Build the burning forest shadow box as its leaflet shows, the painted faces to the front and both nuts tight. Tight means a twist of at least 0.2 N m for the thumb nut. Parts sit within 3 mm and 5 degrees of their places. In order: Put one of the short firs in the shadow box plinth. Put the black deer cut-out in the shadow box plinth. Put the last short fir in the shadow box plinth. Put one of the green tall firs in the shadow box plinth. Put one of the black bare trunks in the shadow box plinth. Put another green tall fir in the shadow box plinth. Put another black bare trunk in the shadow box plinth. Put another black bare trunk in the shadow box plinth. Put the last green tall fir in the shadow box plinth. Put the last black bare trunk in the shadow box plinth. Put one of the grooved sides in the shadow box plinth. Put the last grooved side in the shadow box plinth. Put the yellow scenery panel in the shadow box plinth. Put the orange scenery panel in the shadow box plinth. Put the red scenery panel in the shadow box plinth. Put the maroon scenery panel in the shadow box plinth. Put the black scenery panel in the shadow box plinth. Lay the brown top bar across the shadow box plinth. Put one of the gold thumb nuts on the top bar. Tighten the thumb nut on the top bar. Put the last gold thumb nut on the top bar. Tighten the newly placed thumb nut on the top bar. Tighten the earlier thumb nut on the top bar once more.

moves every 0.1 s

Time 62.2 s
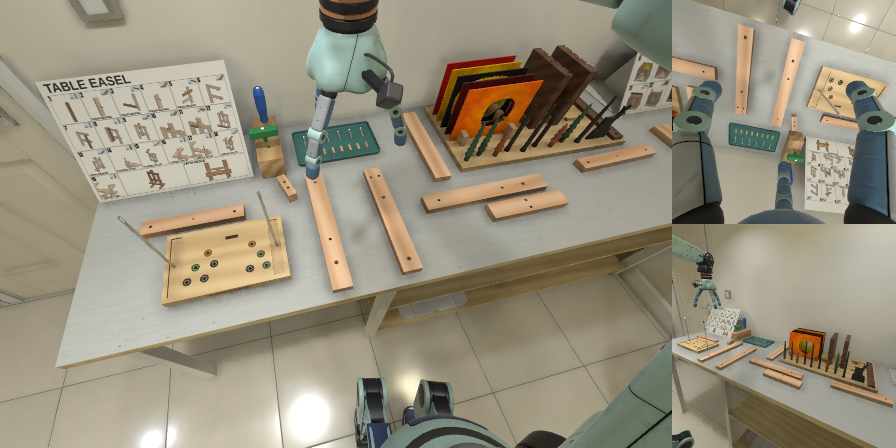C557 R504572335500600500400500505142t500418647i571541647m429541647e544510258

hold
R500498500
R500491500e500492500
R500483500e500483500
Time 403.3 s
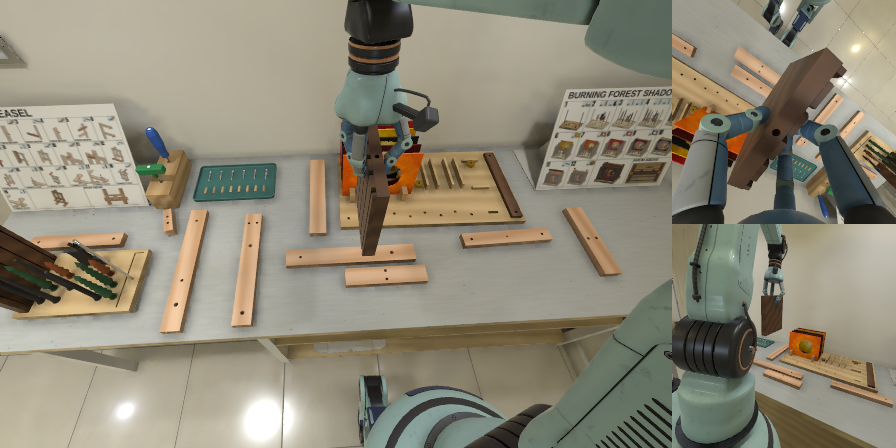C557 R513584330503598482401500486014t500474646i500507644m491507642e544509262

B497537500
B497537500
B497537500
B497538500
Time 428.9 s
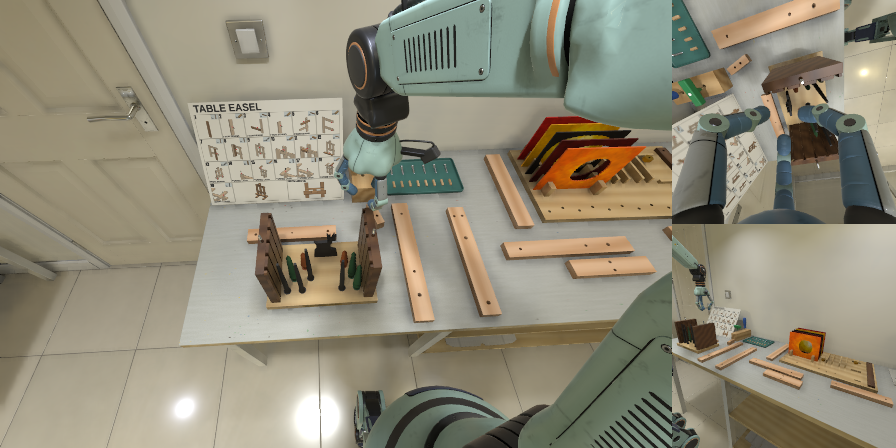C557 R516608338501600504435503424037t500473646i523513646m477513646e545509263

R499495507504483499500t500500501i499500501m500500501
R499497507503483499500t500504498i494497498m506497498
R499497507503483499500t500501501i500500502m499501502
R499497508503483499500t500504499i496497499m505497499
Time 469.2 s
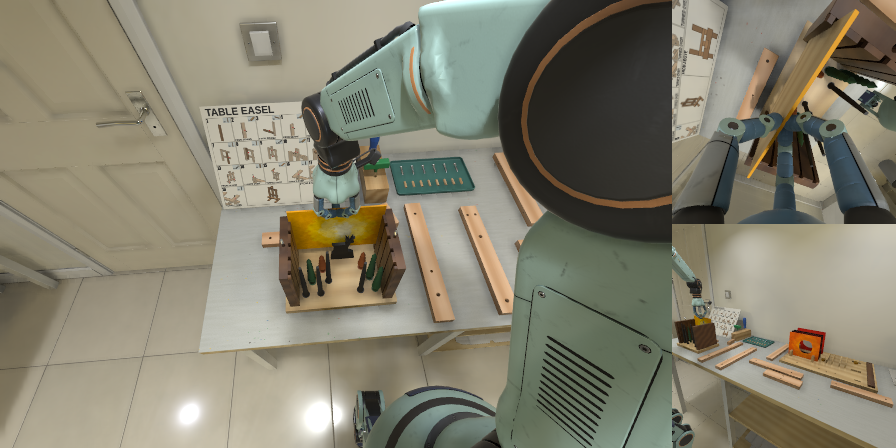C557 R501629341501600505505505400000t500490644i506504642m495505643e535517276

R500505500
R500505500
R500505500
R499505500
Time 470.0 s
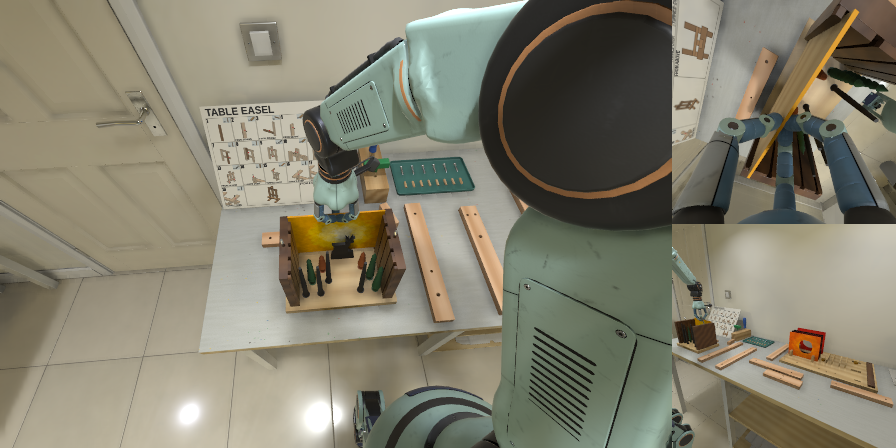C557 R501634341501600505505505400000t500490644i506504642m495505643e534518279

R500505499
R500506499
R501506499
R501504500
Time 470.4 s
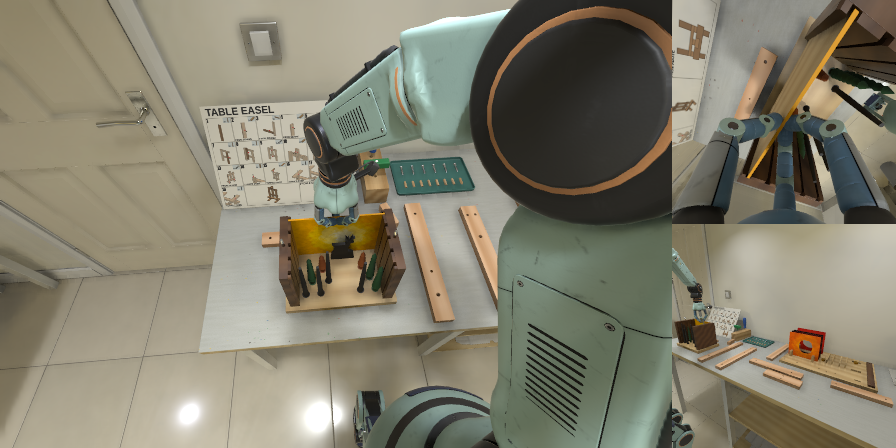C557 R501637341501600505505505400000t500490644i506504642m495505643e533519280

R500502501
R499501501
R499501500
R500502500
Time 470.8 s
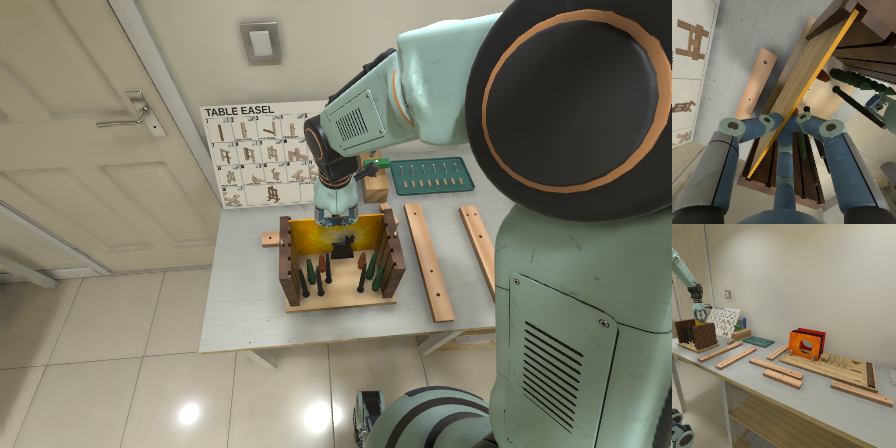C557 R501638342501600505505505400000t500490644i506504642m495505643e533519280

R501502500
R501502500
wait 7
R500501500t500508496i492494495m508494495
R500499501t500502499i498499499m502499499
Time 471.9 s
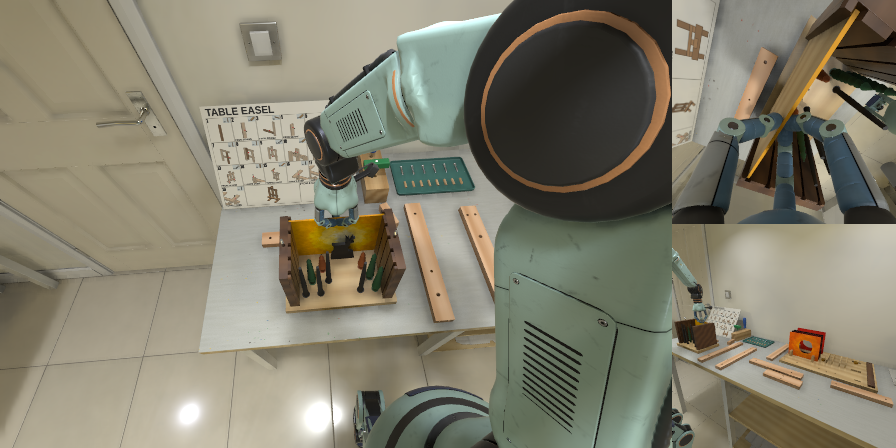C557 R501638342501600505505505400000t500490644i506504642m495505643e533520280

R501494501t500498500i501501500m499501500
R501487501t500497500i503502500m497502500
R500477500t500497500
R501470500i502501500m497501500
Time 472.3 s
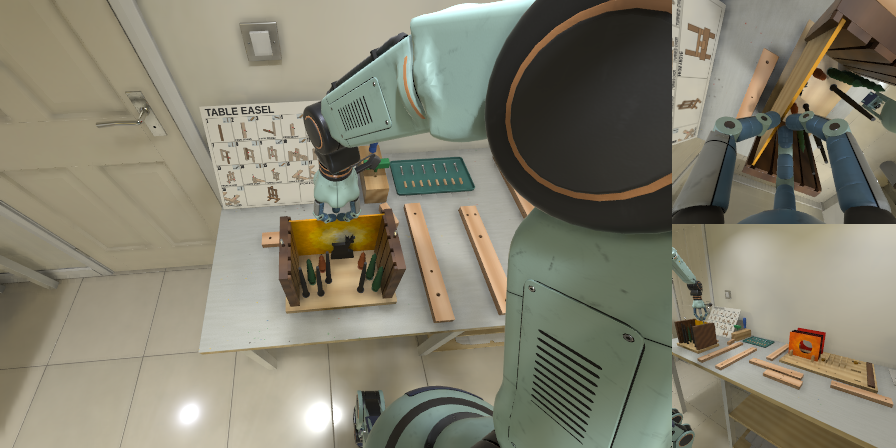C557 R501632342501600505505505400007t500487645i508506643m492507643e534518278

R505470501500504499500t500497501i505502502m495502502
R510473503499510500500t500496502i506502503m494502503
R516478505499514500500i506502503m494502503
R521482506499517500500t500497501
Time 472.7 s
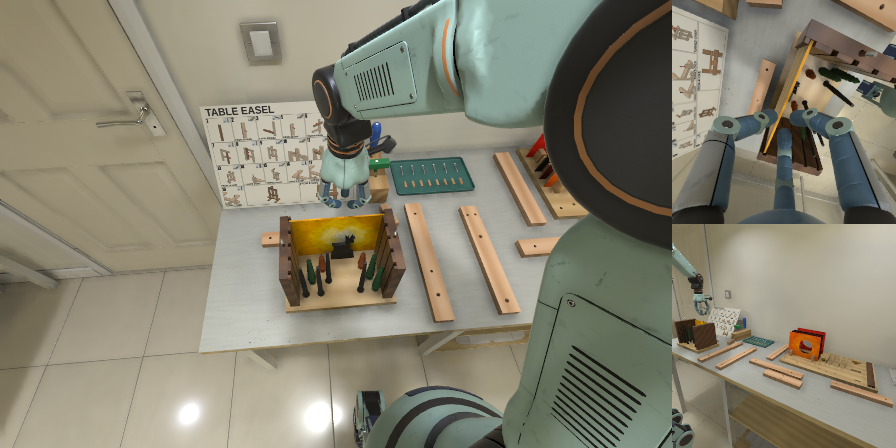C557 R507620343502600504489504401018t500482647i514509646m486509646e538514273

R522486506499518501500i503501501
R521488506499518501500m498500500
R521489507499518500500m499500500
R522489508499519500500
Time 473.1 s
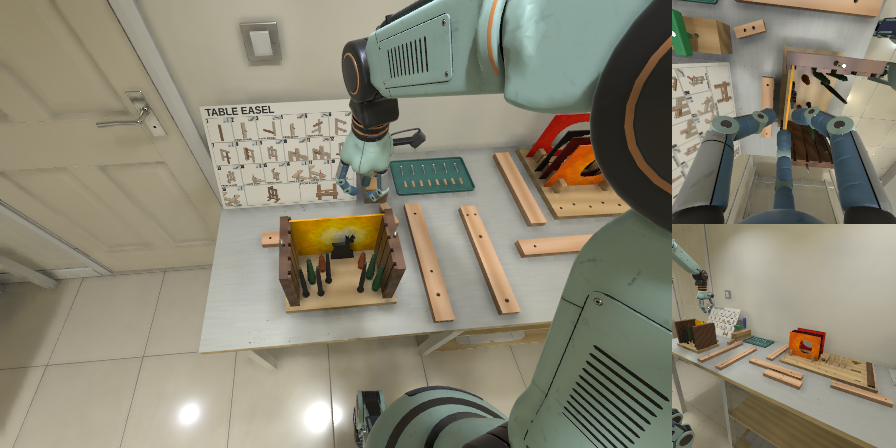C557 R515615345501600502465503406021t500481647i516509646m484509646e542513271

R521489508499518501500
R521489507499518501500
R522490506499518500500
R524492506499518500500
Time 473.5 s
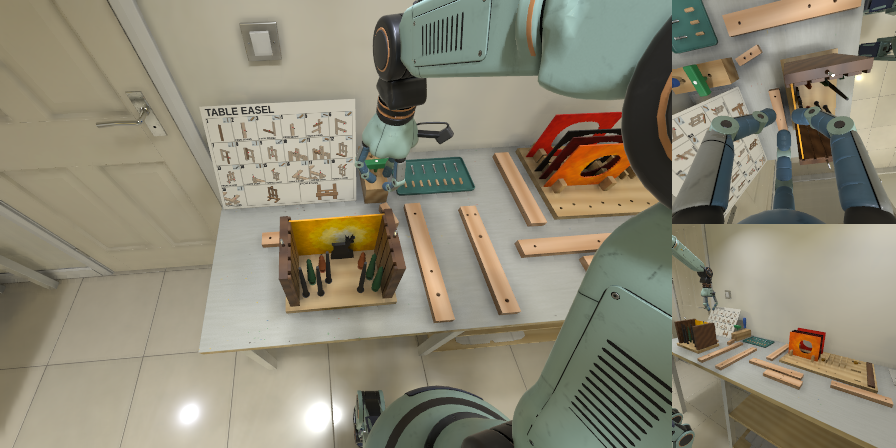C557 R524610348500600501441501419022t500481647i516509646m484509646e545513271

R527495505499519500500
R529497504499519500500
R530497503500518500500
R531497502500518499500
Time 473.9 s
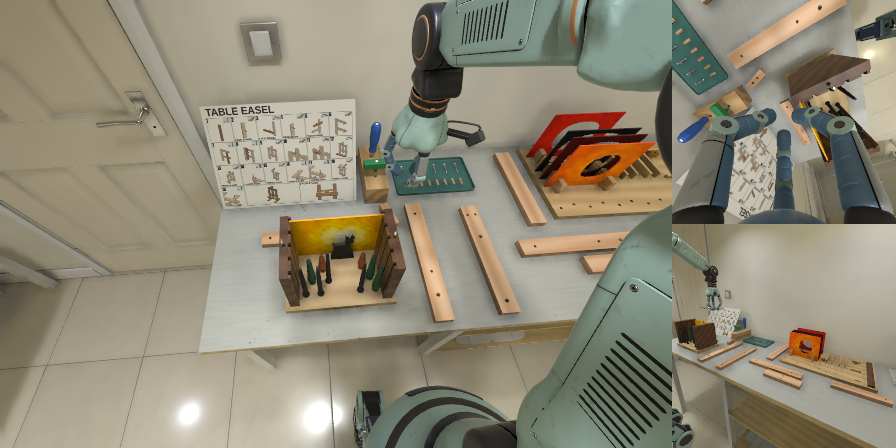C557 R538608350500600500419500442022t500481647i516509646m484509646e549512271

R531499502500518499500
R531500502500518499500
R531500501500519500500
R531500501500519500500
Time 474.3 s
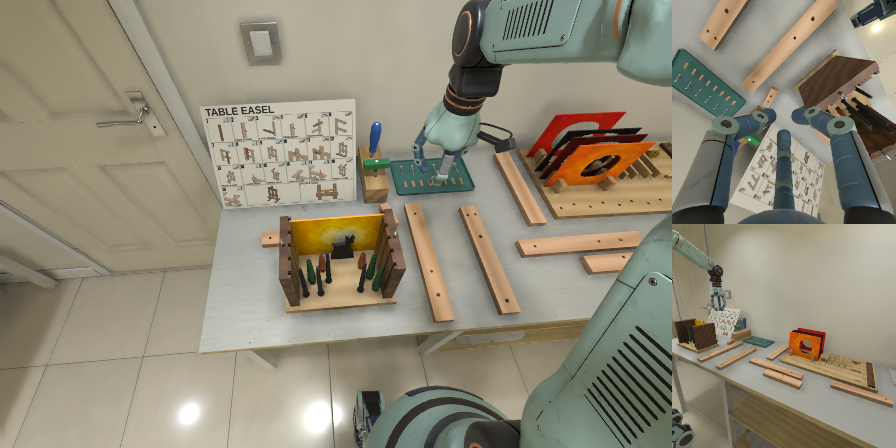C557 R552608351499600500406499467022t500481647i516509646m484509646e552512270

R531500500500518499500
R531500500500518499500
R532500502500518499500
R533499504500518500500
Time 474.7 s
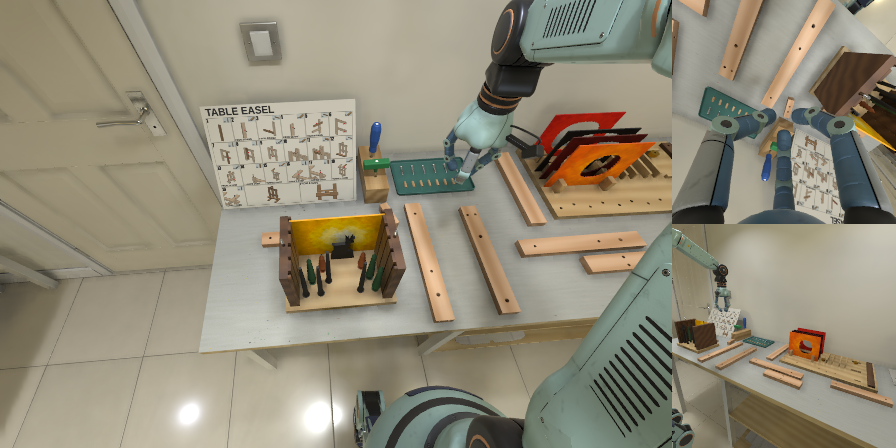C557 R564608351500600500400500490022t500481647i516509646m484509646e556512271

R532499504500518500500
R531500503500518499500
R527500502500516499500
R523500502500514499500
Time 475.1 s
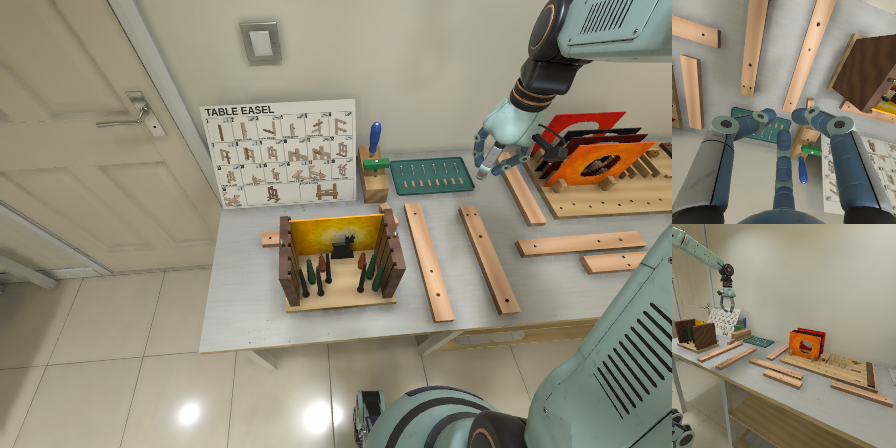C557 R578607352500600500402500519022t500481647i516509646m484509646e560514273

R517501502500510500500
R511501501500506500500
R505501501
R501500500500501499500
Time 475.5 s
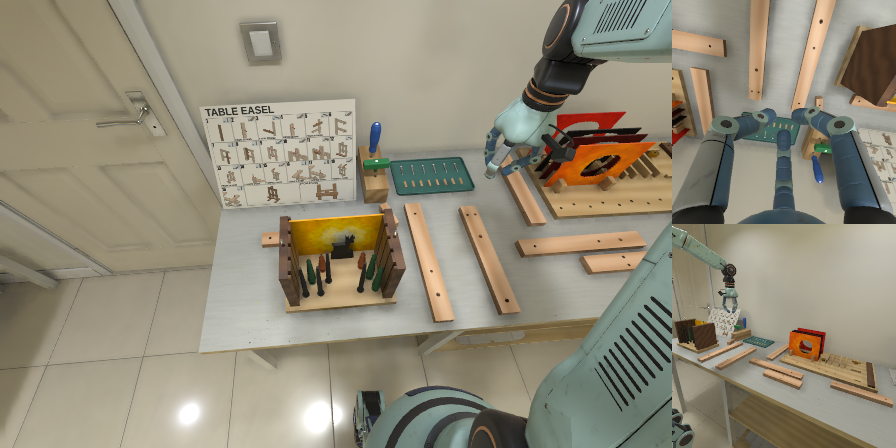C557 R583608353500600500404500527022t500481647i516509646m484509646e562514274

R500500500
hold
hold
B500498500
B500496500
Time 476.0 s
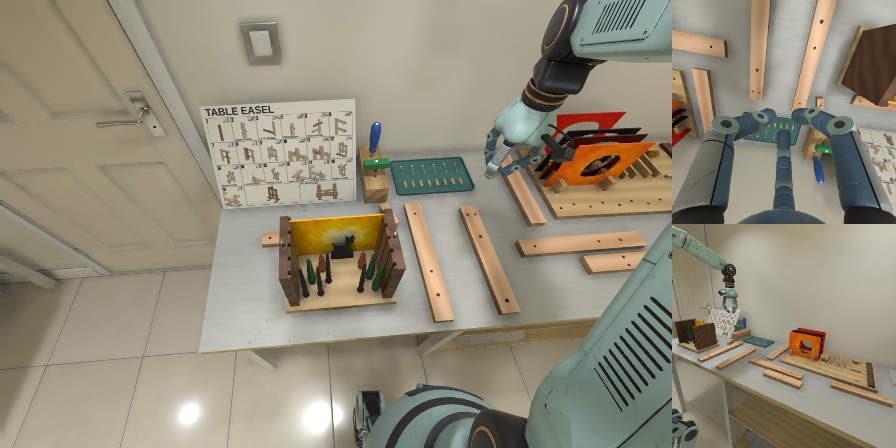C557 R583608353501600500404501527022t500481647i516509646m484509646e562514274

B501493500
B501490501
B501487501
B501484501
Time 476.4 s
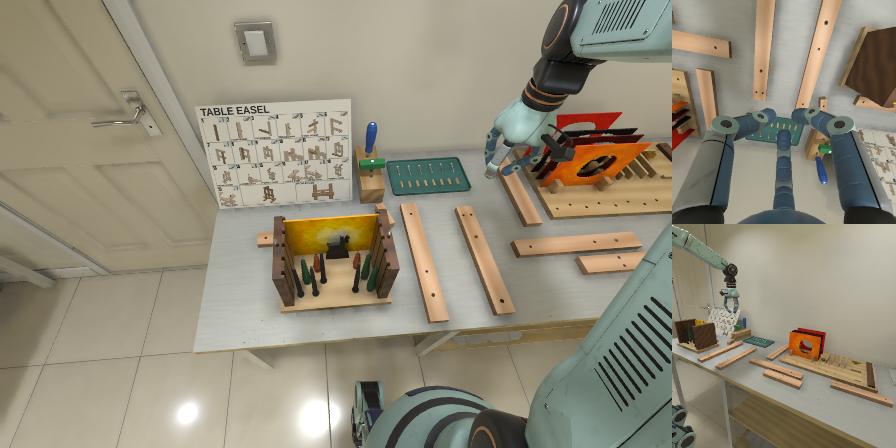C557 R583608353501600500404501527022t500481647i516509646m484509646e562514274

B502482501
B502479501
B502476501
B502474502
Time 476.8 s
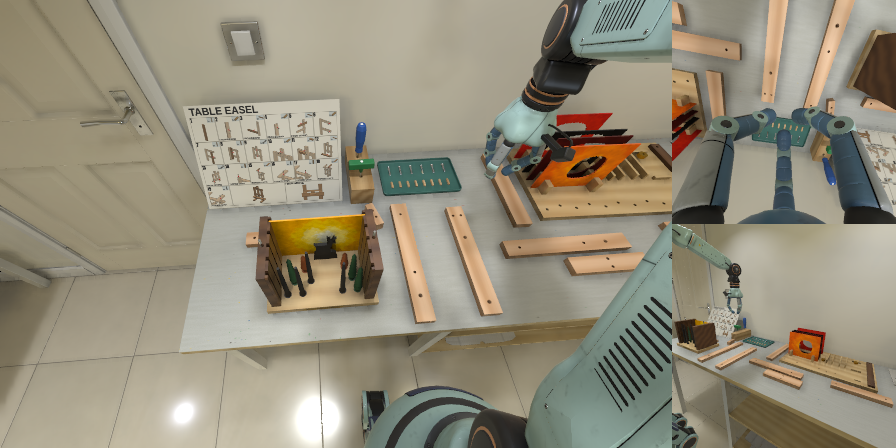C557 R583608353501600500404501527022t500481647i516509646m484509646e562514274

B503473502
B503471502
B503468502
B503466502
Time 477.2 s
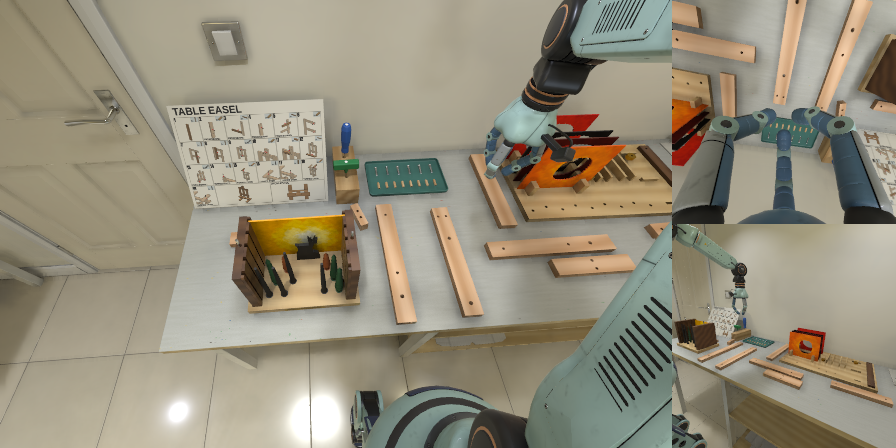C557 R583608353501600500404501527022t500481647i516509646m484509646e562514274

B503465502
B503463502
B504463502
B504462502
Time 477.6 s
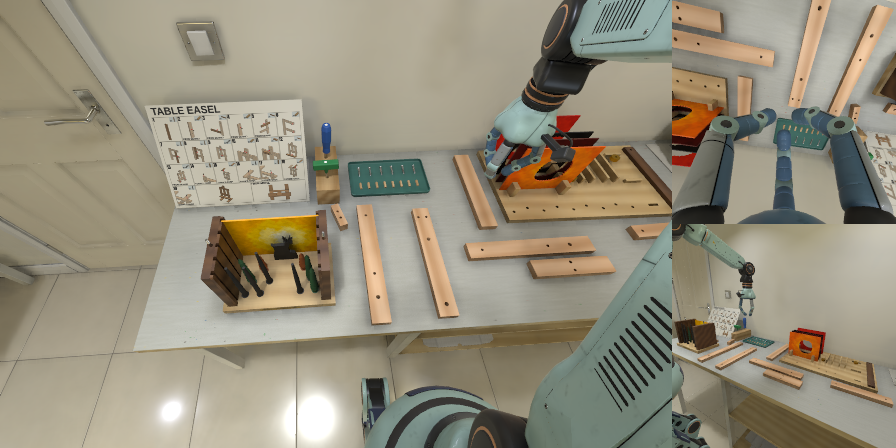C557 R583608353501600500404501527022t500481647i516509646m484509646e562514275

B504461502
B503460502
B503461502
B504461503
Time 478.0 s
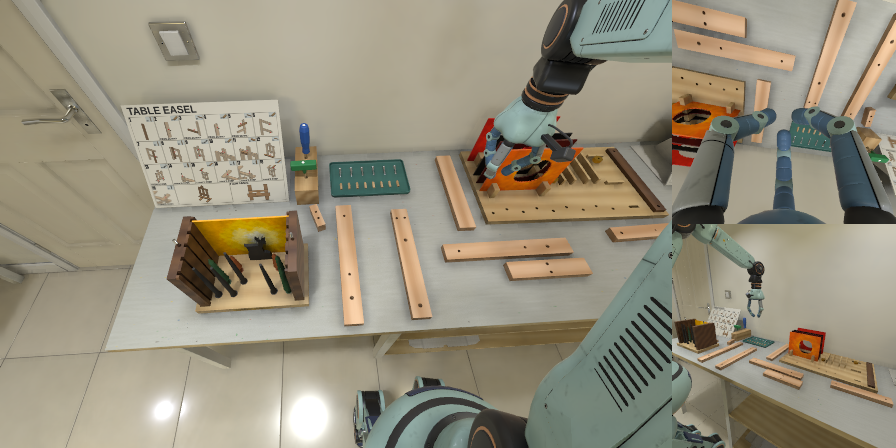C557 R583608353501600500404501527022t500481647i516509646m484509646e561514274

B504461503
B504461502
B503462502
B503463502
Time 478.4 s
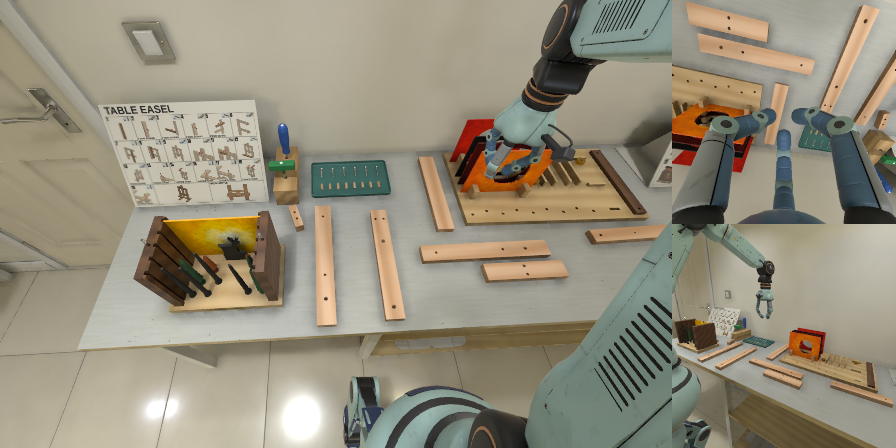C557 R583608353501600500404501527022t500481647i516509646m484509646e562514274

B503464502
B504465502
B504467502
B503468502
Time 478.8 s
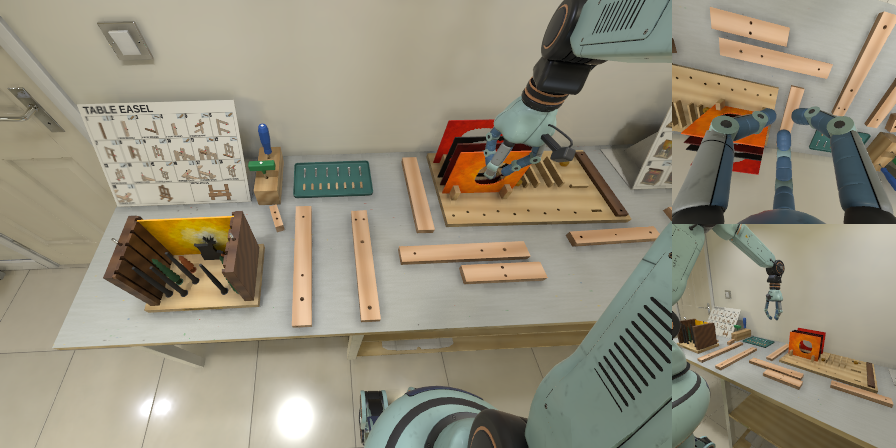C557 R583608353501600500404501527022t500481647i516509646m484509646e561514274

B502470502
B502472502
B502474501
B502477501
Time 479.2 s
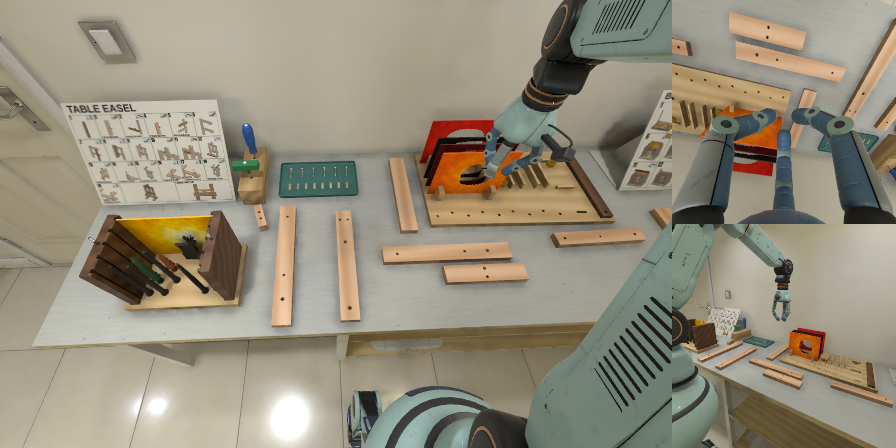C557 R583608353501600500404501527022t500481647i516509646m484509646e561514274

B502479501
B502482501
B502484501
B501487501
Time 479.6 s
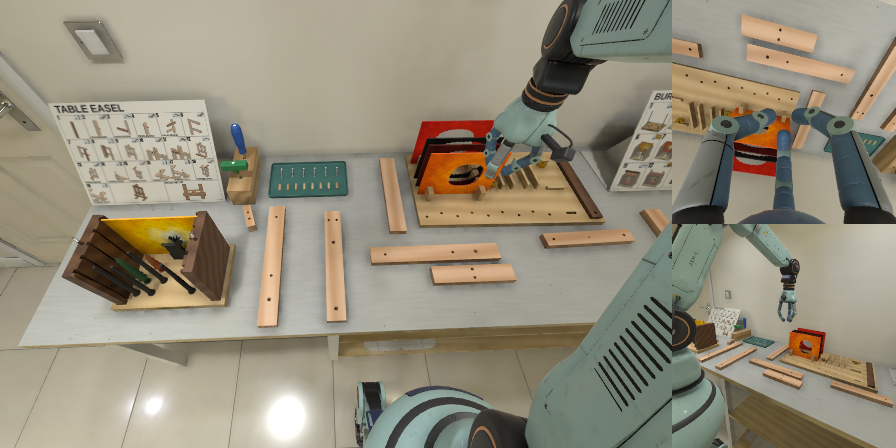C557 R583608353501600500404501527022t500481647i516509646m484509646e561514274

B501490501
B501493500
B500496500
hold
